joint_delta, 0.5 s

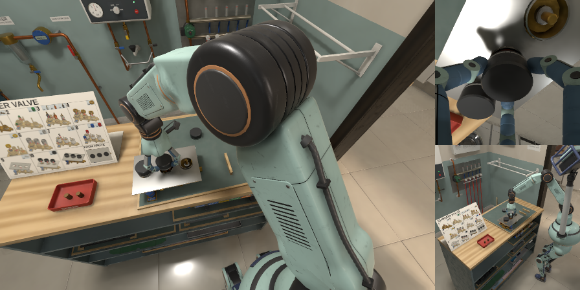R joints -31 28 94 -4 53 -151, 437 267 126, -2 0 -100, -100 -7 2, 49, tips 0 -33 146, 28 17 146, -27 16 146. Torso joints 285. Base. Head -17 52. Camera 44 188 669, 59 -18 -78, -30 -96 0

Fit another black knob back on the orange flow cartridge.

R501517509497473502485t500526489i469480483m530482483 B500500500
